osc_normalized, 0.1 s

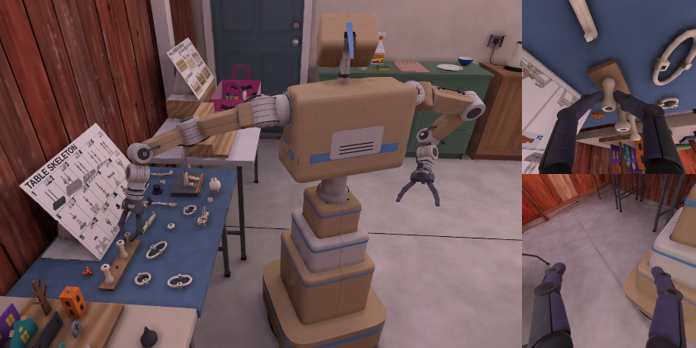R -113 -324 54, -65 56 -51, 74 62 -26, 126, tips 0 -74 146, 0 74 147. L -7 796 48, -33 29 -90, -68 -74 1, 9, tips 0 13 145, 0 -13 146. Base. Camera -1024 586 881, 82 -23 -53, -27 -96 -1

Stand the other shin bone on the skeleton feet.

[0.000, 0.000, 0.000, 0.000, 0.000, 0.000, -1.00, 0.000, 0.000, 0.000, 0.000, 0.000, 0.000, 0.001, 0.000, 0.046, 0.000, 0.000, 0.000, 1.00, 0.000, 0.000, 0.000, 0.000, 0.000, 0.000, 0.000, 0.000, 0.000]
